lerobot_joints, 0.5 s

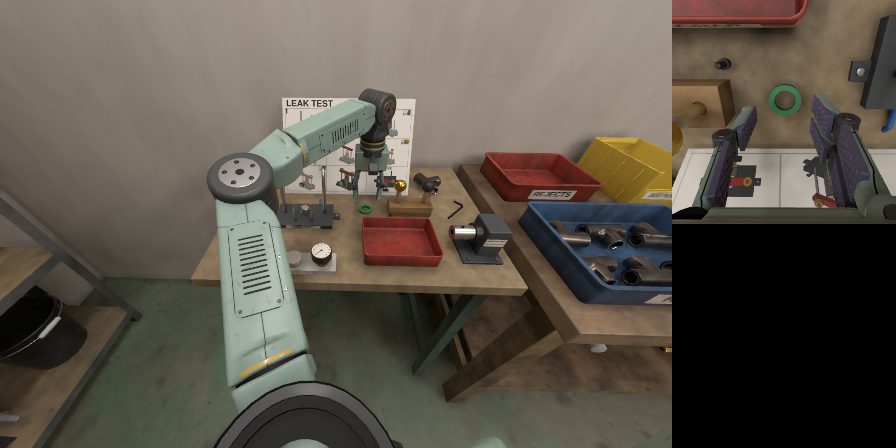R joints -9 105 89 72 75 96 135, 761 -286 63, 0 0 -100, 33 94 0, 56. Torso joints 607. Base. Head -17 43. Camera 235 -25 482, 70 -22 -68, -30 -96 0
{"j1.pos": -9.1, "j2.pos": 105.4, "j3.pos": 88.6, "j4.pos": 72.0, "j5.pos": 75.4, "j6.pos": 95.9, "j7.pos": 135.5, "grip.pos": 47, "t1.pos": 606.8, "forward.pos": 0.0, "left.pos": 0.0, "turn_left.pos": 0.0, "pan.pos": -17.2, "tilt.pos": 43.0}

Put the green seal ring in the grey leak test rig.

{"j1.pos": -10.3, "j2.pos": 103.0, "j3.pos": 90.2, "j4.pos": 75.4, "j5.pos": 77.5, "j6.pos": 92.6, "j7.pos": 133.9, "grip.pos": 47, "t1.pos": 606.8, "forward.pos": 0.0, "left.pos": 0.0, "turn_left.pos": 0.0, "pan.pos": -17.4, "tilt.pos": 43.1}
